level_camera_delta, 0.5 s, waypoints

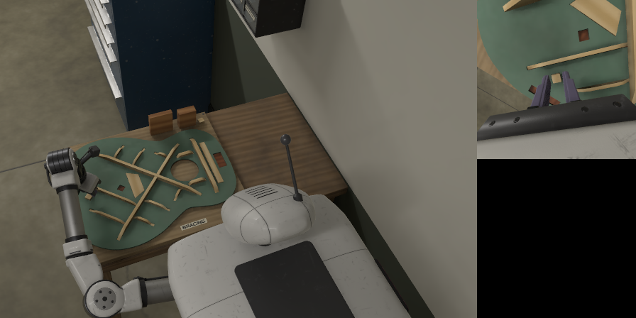R -343 1362 933, 12 95 28, 92 0 -38, 24. Base. Camera 1404, 6 78 62, 100 -7 0

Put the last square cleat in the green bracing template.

R650490608487532507503 B500500500
